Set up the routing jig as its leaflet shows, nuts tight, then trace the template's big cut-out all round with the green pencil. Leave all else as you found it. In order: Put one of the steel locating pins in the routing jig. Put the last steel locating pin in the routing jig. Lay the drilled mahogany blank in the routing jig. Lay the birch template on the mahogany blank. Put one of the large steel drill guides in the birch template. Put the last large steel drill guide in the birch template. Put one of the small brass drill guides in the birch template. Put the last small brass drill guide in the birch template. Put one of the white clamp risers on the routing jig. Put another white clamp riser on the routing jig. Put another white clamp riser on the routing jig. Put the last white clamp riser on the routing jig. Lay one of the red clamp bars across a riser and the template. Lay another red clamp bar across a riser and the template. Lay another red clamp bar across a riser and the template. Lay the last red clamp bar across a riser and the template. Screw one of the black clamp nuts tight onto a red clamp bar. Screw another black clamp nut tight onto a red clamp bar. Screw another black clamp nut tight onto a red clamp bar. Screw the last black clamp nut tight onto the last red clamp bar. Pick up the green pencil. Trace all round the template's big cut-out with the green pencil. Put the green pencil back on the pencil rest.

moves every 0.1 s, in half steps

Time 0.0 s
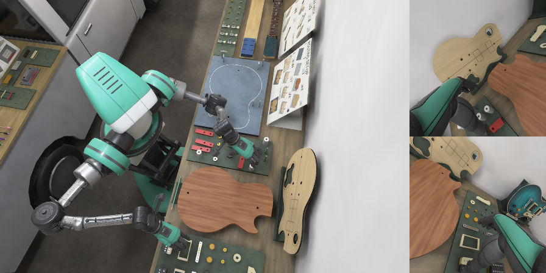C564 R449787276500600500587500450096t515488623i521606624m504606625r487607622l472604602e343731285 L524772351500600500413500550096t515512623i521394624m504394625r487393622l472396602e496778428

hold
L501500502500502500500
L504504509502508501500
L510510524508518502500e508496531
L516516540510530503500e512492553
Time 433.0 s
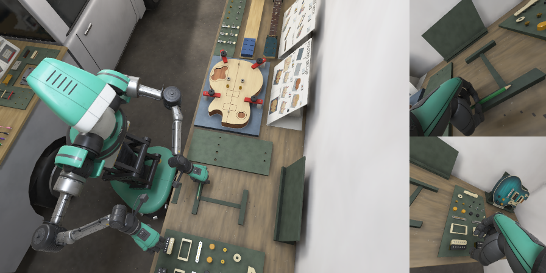C564 R432772272500600500578500438028t515525624i521568625m504569625r488569622l473571609e333751270 L473821340498600494402500519000t518463606i519446607m506456565r490458558l478459552e441766434

L500506500
L500504500
L500504500
L499504502
hold
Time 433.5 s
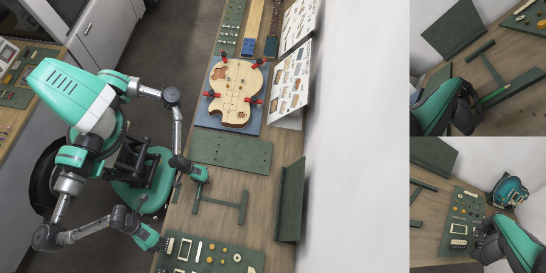C564 R432772272500600500578500438028t515525624i521568625m504569625r488569622l473571609e333751270 L473822340498600494402500519000t518463606i519446607m506456565r490458558l478459552e441767433

L498502501
L500504500
L500504500
L500500500
hold
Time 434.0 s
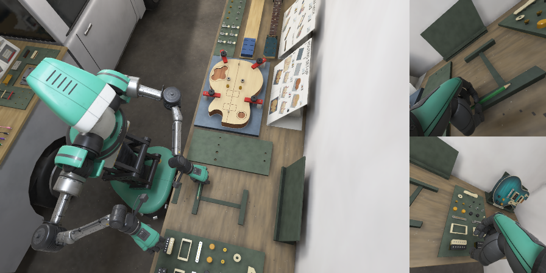C564 R432772272500600500578500438028t515525624i521568625m504569625r488569622l473571609e333751270 L473823340498600493402500519000t518463606i519447607m506456565r490458558l478459552e441767434

hold
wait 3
Lt501498500
Lt500499500i500501499
Lt500501500i500499500
hold
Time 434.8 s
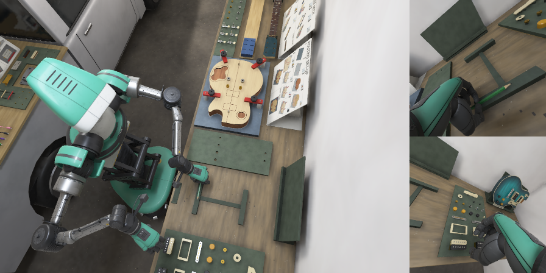C564 R432772272500600500578500438028t515525624i521568625m504569625r488569622l473571609e333751270 L473823340498600493402500519000t518464606i519446607m506456565r490458558l478459552e441767433

Lt500502500i500498500
Lt500503500i500497500
Lt500506500i499493500m500500501r500500501l500500501
L500498500i499493500m500501505r500501504l500501504
Lt500502501m500501507
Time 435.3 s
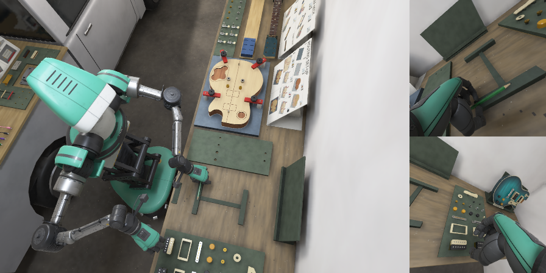C564 R432772272500600500578500438028t515525624i521568625m504569625r488569622l473571609e333751270 L473823340498600494402499519007t518470606i519439607m506456568r490458560l478460554e441767433

Lm500500506r500500504l500501502
Lm500500505r500500502l500500502
Lr500500502
L500498500r500500502l501500502
L500496500l501500502
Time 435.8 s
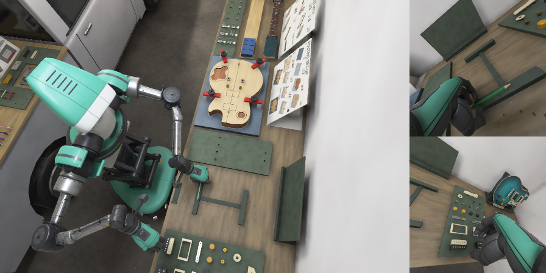C564 R432772272500600500578500438028t515525624i521568625m504569625r488569622l473571609e333751270 L473823340498600494402500519007t518469607i518438607m506457574r490458564l478460557e441767433

L500492500r500500502
L500484500r500501501
L499476502l500501501
L499470510502500499500r500501501
L501468519507500498500
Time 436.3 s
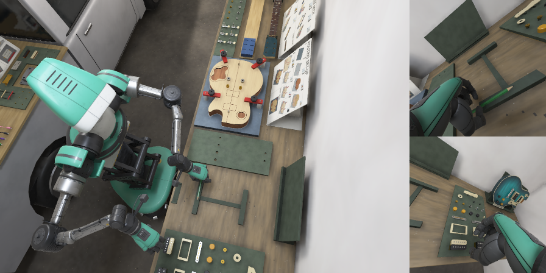C564 R432772272500600501578500438028t515525624i521568625m504569625r488569622l473571609e333751270 L473817341499600495402500519007t518469607i518438607m506457574r490459566l478461559e442765434

L504470524509500498500l501500501
L503472526509500498500
L501482517506502500500
hold
hold
L500498500
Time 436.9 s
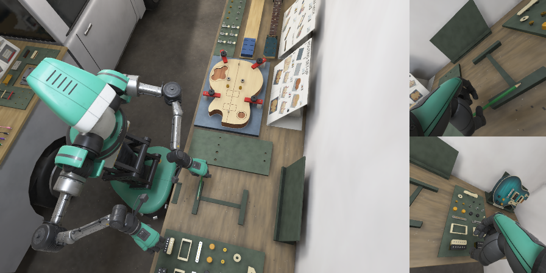C564 R432772272500600500578500438028t515525624i521568625m504569625r488569622l473571609e333751270 L474812346500600500402500520007t518469607i518437607m506457574r490459566l479461560e443762437

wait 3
L499500502
hold
hold
L500500500
hold
Li499499502m500500501
Lt500506508i499491511m499499510
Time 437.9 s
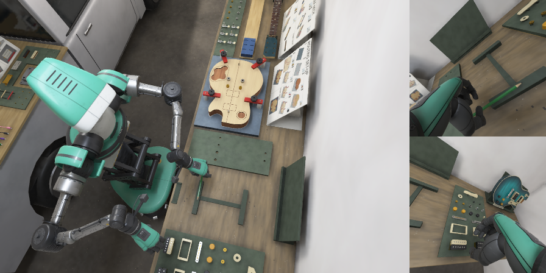C564 R432772272500600500578500438028t515525624i521568625m504569625r488569622l473571609e333751270 L474812346500600500402499520007t518469607i518437608m506457574r490459566l479461560e443762437

Lt500518516i500475518m498490531
Lt499532517i502464515m498463547
Lt498536509i504468506m500447541
Lt498526501i506482499m502449521
Lt498513498i505493498m502468503
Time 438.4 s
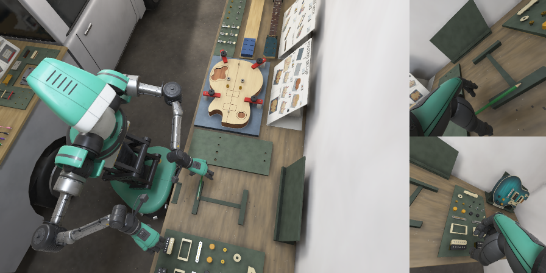C564 R432772272500600500578500438028t515525624i521568625m504569625r488569622l473571609e333751270 L474812346500600500402499520082t517504625i520398625m505416625r490459566l479461560e443762437

Lm501485499
hold
Lt502499501i498499500m498500500r500502500l501501500
Lt504499500i498498499m498504500r500500502l500500502
Lt502491502i499504501l501500502
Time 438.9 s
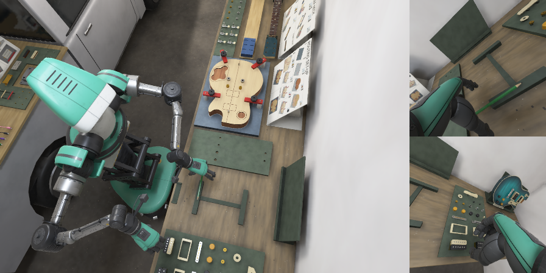C564 R432772272500600500578500438028t515525624i521568625m504569625r488569622l473571609e333751270 L474812346500600500402499520096t517512623i522396625m505395625r490461567l479462560e443762437

Lt499491502i501504501m498504500r499500502l500500502
Lt498491502m498504500r499500502l500500502
Lt499496501i501504501m499504500r499500502
Li500504501m501504500r499500502l500500502
Li500504501m501504500r500500502l500500502
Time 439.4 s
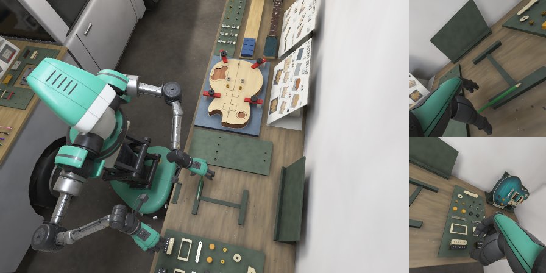C564 R432772272500600500578500438028t515525624i521568625m504569625r488569622l473571609e333751270 L474812346500600500402499520085t516502625i523402626m503402625r489460570l478461563e443762437

Li500504501m501504500r500500502
Lt501498501i500504501m500504500r500500502l500500502
Lt502493502i500504501m500504500r500500502
Lt501491501i500504501m500504500r500499502l500500502
Lt500492501i500504501m500504500r500499502
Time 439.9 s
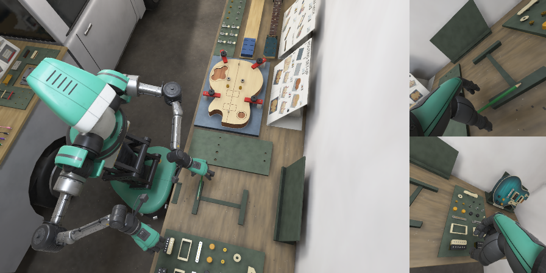C564 R432772272500600500578500438028t515525624i521568625m504569625r488569622l473571609e333751270 L474812346500600500402499520073t518496627i523408628m504408625r489460573l478462566e443762437

Lt499497501i500504501m500504500r500499502l500500502
Lt500494501i499504501m500504500r500499502
Lt500495500i499504500m500504499r500499502l500500502
Lt500501500i499504501m500504500r500499502
Lt500501500i500504501m500504500r500499502l500499502
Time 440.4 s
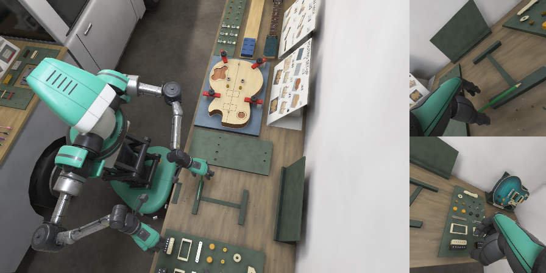C564 R432772272500600500578500438028t515525624i521568625m504569625r488569622l473571609e333751270 L474812346500600500402499520059t517488628i522414629m504414625r489458576l478462569e443762437

Lt500499500i500504501m500504500r500499502
Lt500499500i500504500m500504499r500499502l500499502
Lt500501500i500503500m500504499r500499502l500499502
Lt500499500i500504500m500504499r500499502
Lt500499500i500504500m500504499r500499502l500499502
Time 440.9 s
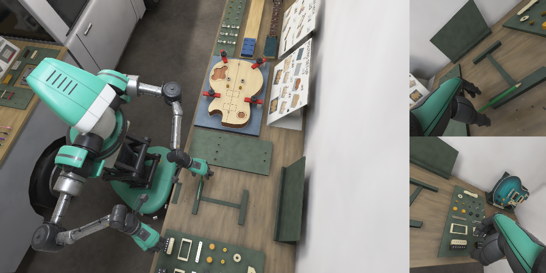C564 R432772272500600500578500438028t515525624i521568625m504569625r488569622l473571609e333751270 L474812346500600500402499520055t517490628i522419629m504420624r489457579l478460571e443762437

Lt501500500i500504500m500504499r500499502l500499502
Lt500499500i500504500m500504499r500499502
Li499504500m501504499r500499502l500499502
Lt500499500m501504499r500499502
Lt500499500i500501500m500504499r500499502l500499502
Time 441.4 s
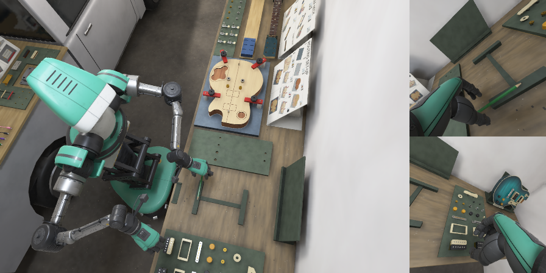C564 R432772272500600500578500438028t515525624i521568625m504569625r488569622l473571609e333751270 L474812346500600500402499520047t517488628i521426629m505426622r489455582l477459574e443762437

Lm500504499r500499502l500499502
Lt500499500m500504499r500499502
Lt500499500m500504499r500499502l500499502
Lm500503499r500499502l500499502
Lt500499500m500503499r500499502
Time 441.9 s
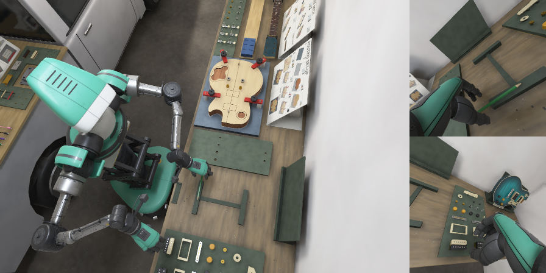C564 R432772272500600500578500438028t515525624i521568625m504569625r488569622l473571609e333751270 L474812346500600500402499520043t518487628i522426629m505431621r489454585l477458577e443762437

Lm500503499r500499502l500499502
Lt500499500m500503499r500499502l500499502
Lm500503499r500499502l500499502
Lm500503499r500499502l500499502
Lt500499500m500503499r500499502l500499502
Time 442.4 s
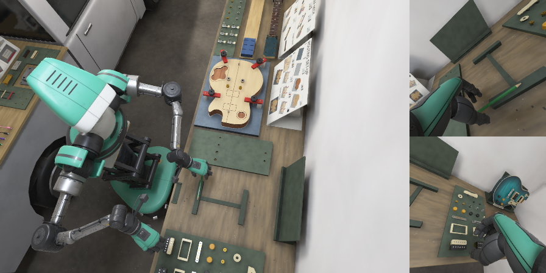C564 R432772272500600500578500438028t515525624i521568625m504569625r488569622l473571609e333751270 L474812346500600500402499520040t518486628i522426629m505437619r489452588l477456580e443762437

Lm500503499r500498502l500499502
Lm500503499l500499502
Lm500503499r500498502l500499502
Lt501499500m500503499r500498502l500499502
Lm500503498l500498502
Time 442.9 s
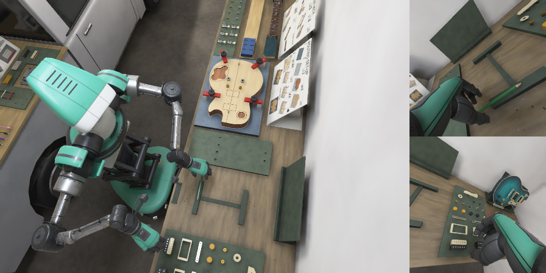C564 R432772272500600500578500438028t515525624i521568625m504569625r488569622l473571609e333751270 L474812346500600500402499520037t518485628i522426629m505440618r489450591l477455583e443762437

Lm500503498r500498502
Lt500499500m500503498r500498502l500498502
Lm500503498l500498502
Lm500503498r500498502
Lt500499500m500503498r500498502l500498502
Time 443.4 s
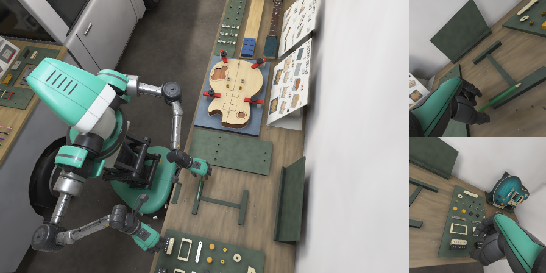C564 R432772272500600500578500438028t515525624i521568625m504569625r488569622l473571609e333751270 L474812346500600500402499520033t518484628i522426629m505445615r488447594l477452586e443762437

Lm500503498
Lt500497499i500502499m500506495r500498504l500498503
Lt502488497i499504499m500511490r500498505l500498504
Lt502488497i499504499m500511490r500498505l500498504
Lt501490498i499506499m500510490r500498505l500498504
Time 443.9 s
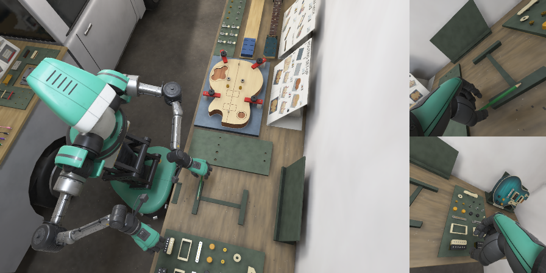C564 R432772272500600500578500438028t515525624i521568625m504569625r488569622l473571609e333751270 L474812346500600500402499520014t520472625i521430628m505458604r488444600l477449591e443762437

Li500506498m500509489r500498505l500498504
Lm501508489r500498504l500498504
Li500504498m501507488r500498504l500497504
Li500503499m500506488r500498504l500497503
Lm500505488r500498504l500497503
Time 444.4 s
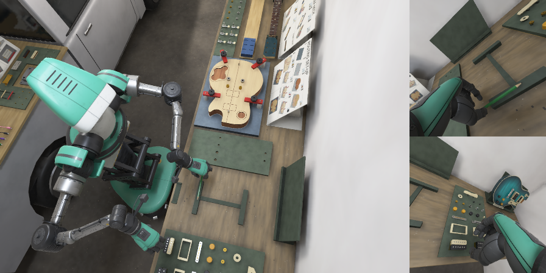C564 R432772272500600500578500438028t515525624i521568625m504569625r488569622l473571609e333751270 L474812346500600500402499520002t520470625i521437626m505469586r489441607l477445597e443762437

Lm500503491r500498504l500497503
Lm500500493r500497504l500497503
Lm500500497r500499502l500499501
L499506502m500499498r499498502l500499501
L499516502500498500500m500499498r499498502l500499501
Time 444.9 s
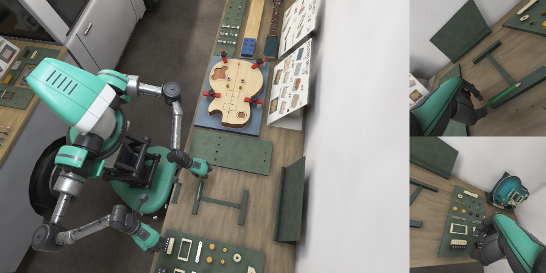C564 R432772272500600500578500438028t515525624i521568625m504569625r488569622l473571609e333751270 L474813346500600500402499520001t520470625i521438626m505470577r488438612l477442600e443762437

L499522502
L499520502m500499498r500499502l500499501
L499516502m500499498r500499502l500499501
L500514500m500499498r500498502
L500514500m500499498r500498502l500499501e501500498
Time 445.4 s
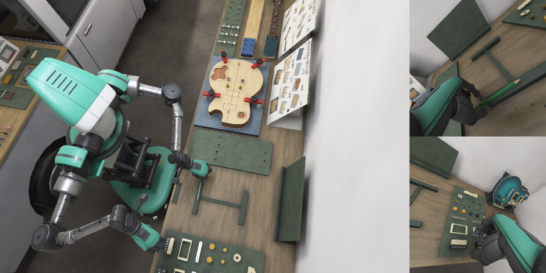C564 R432772272500600500578500438028t515525624i521568625m504569625r488569622l473571609e333751270 L474818346499600500402499519001t520470625i521438626m505469574r488435615l477440602e442765437

L500514500m500499498r500498502l500499501
L500514500m500499498r500498502l500499501
L500514500m500499498r500498502l500498501
L499512502m500499498r500498502l500498501
Lm500499498r500498502
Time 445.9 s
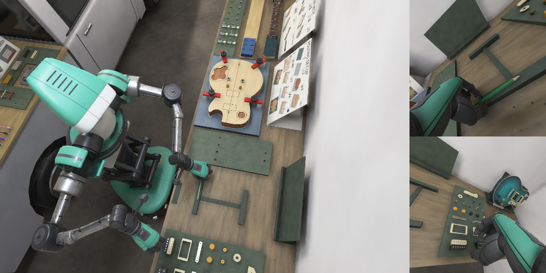C564 R432772272500600500578500438028t515525624i521568625m504569625r488569622l473571609e334751270 L474822346499600500402499519002t520470625i521438626m505467571r488432618l477438604e442766437

Lm500498498r500498502l500499501
Lr500497502l500499501
Lt500497500i500501500m500498498l500499501
Lt500492499i500508497r500497501l500498501
Lm500498498r500498501
Lt500494500i500508497m500498498l500498501
